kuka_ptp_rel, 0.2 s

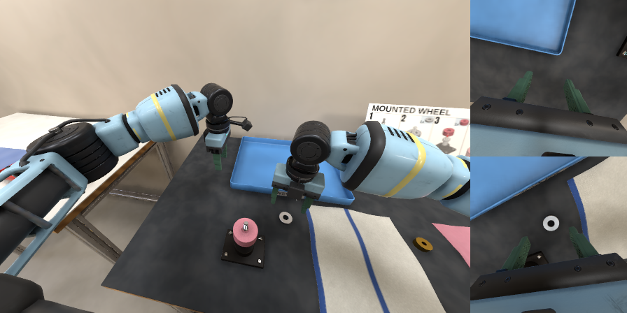R joints 117 26 -88 101 90 -92 85, 489 -86 931, 0 0 -100, -20 -98 0, 73. L joints 116 23 -80 74 87 -98 -41, 599 138 967, 0 -1 -100, -100 2 0, 59. Torso joints 399. Base. Camera 201 16 1315, 77 14 -63, 18 -98 0

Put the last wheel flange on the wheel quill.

R: PTP_REL {A1 -1.79, A2 0.46, A3 -0.85, A4 0.27, A5 -1.81, A6 1.34, A7 -0.22}
R: GRIP(68.5)
L: PTP_REL {A1 0.01, A2 -0.07, A3 -0.01, A4 -0.10, A5 -0.01, A6 0.00, A7 -0.03}
